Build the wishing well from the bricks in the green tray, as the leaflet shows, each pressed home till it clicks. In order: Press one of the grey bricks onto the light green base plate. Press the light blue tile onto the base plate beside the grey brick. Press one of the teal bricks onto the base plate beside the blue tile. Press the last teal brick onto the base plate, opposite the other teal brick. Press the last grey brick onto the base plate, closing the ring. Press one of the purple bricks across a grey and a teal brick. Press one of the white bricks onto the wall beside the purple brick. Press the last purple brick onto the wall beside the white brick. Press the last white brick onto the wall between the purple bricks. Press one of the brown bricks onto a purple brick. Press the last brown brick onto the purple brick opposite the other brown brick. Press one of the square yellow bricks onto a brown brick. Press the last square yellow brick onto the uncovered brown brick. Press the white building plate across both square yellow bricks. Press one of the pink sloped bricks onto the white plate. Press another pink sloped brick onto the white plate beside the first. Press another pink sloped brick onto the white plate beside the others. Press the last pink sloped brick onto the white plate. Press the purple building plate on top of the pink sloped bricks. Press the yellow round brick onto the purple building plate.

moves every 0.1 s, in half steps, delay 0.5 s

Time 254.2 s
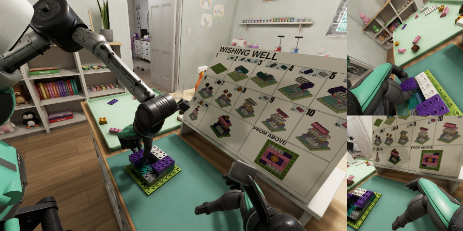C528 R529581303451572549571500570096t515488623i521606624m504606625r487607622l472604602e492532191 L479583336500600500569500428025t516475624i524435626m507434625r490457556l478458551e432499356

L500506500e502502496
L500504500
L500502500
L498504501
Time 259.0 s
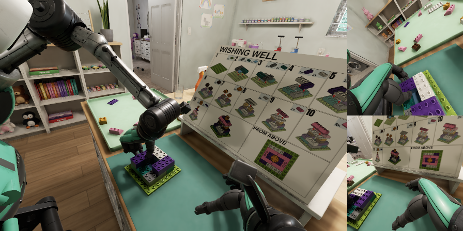C528 R529581303451572550571500570096t515488623i521606624m504606625r487607622l472604602e492532191 L480586337500600502574501433026t515476624i524436626m507435625r490457556l478458551e434498351

L500478500t500504500i499491500r500501503l500501503
L500480500t500502500i500494500m499495500r500502506l501502506
L500482500l500500504
Lt501499500l500501502e499502508
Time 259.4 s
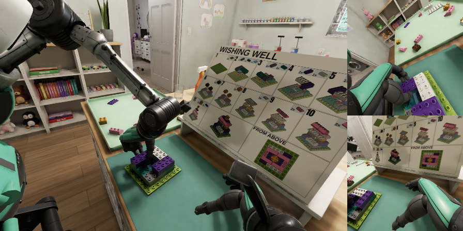C528 R529581303451572550571500570096t515488623i521606624m504606625r487607622l472604602e492531191 L480584336500600502574501433032t514479625i524433626m507432625r490457556l478458551e433498351

Lr500500502l500500502
L498500501r500500502
hold
Lr500500502l501500501
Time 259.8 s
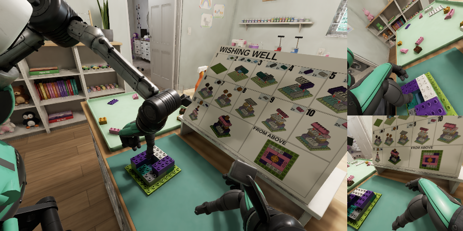C528 R529581303451572550571500570096t515488623i521606624m504606625r487607622l472604602e492531191 L480580336500600502574501433043t514483625i524424626m507425625r490459561l478460556e432496351

L498498504500502500500
L493496511500506500500e494502518
L489490521498514501500r500501501l500501501e486502537
L481488535498518501500e478504553
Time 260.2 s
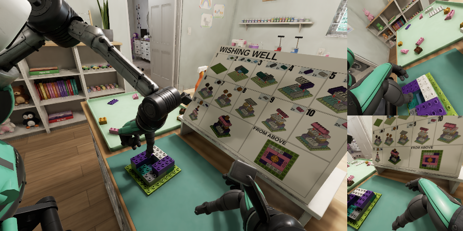C528 R529581303451572549571500570096t515488623i521606624m504606625r487607622l472604602e492531191 L480579337500600501574501433042t515482625i524424626m506425625r490459564l478460558e432496352

L473490554497522500500e465508573
L465494573498524501500e452504575
L462496585500524500500
L462496588502522499500
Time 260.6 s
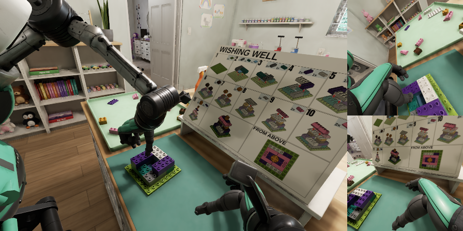C528 R529582303451572550571500570096t515488623i521606624m504606625r487607622l472604602e492531191 L479579338500600501572501430042t515482625i524424626m506425625r490459565l479460559e431496354

L462496588501522502500
L462498588501522502500
L461498589500522500500
L463498590500520500500
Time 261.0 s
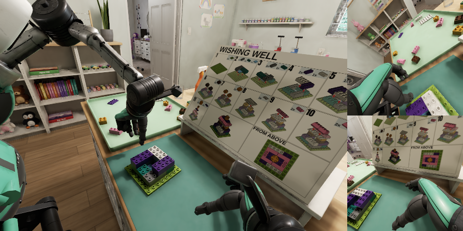C528 R529582303451572549571500570096t515488623i521606624m504606625r487607622l472604602e492532191 L473577351500600500559500419042t515482625i524424626m506425625r490460566l479461560e424497368

L472498591502514499500
L481500593503510498500
L490502594503506498500
L497504596502502496500e460532534
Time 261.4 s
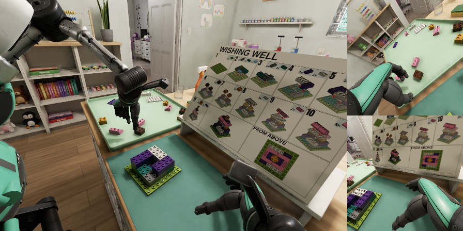C528 R529581303451572550571500570096t515488623i521606624m504606625r487607622l472604602e492532191 L465576370500600500545500410042t515482625i524424626m506425625r490460566l479461560e409495380

L498506598503498495500e466536531
L499506600503498495500e470530523
L498508598503500495500e473540524
L499504600503500495500e473536521
